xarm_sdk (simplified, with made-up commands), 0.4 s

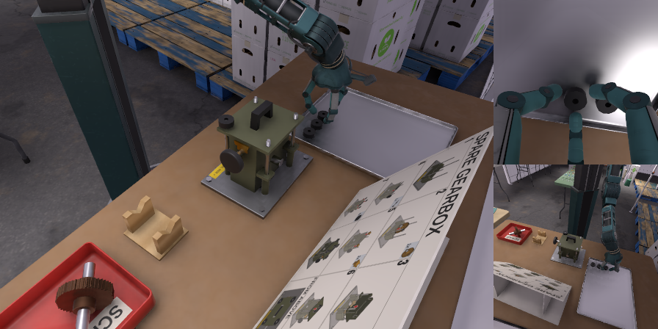R 476 -199 28, 0 0 -100, -91 -41 0, 41, tips 0 -29 153, 25 14 153, -25 14 152. Base. Camera 120 -893 571, 14 69 -70, 98 -19 1
arm.set_servo_cartesian([476.1, -199.0, 28.2, 179.9, -0.2, -65.8])
arm.set_gripper_position(236)
arm.move_thumb(0.0, -29.3, 152.6)
arm.move_index(24.8, 14.3, 152.7)
arm.move_middle(-24.5, 14.2, 152.0)
base.move(0.0, 0.0, 0.0)

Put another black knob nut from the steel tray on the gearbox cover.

arm.set_servo_cartesian([475.6, -199.0, 19.7, 180.0, -0.3, -65.8])
arm.set_gripper_position(232)
arm.move_thumb(0.0, -27.9, 152.5)
arm.move_index(23.6, 13.2, 152.8)
arm.move_middle(-24.3, 13.7, 152.1)
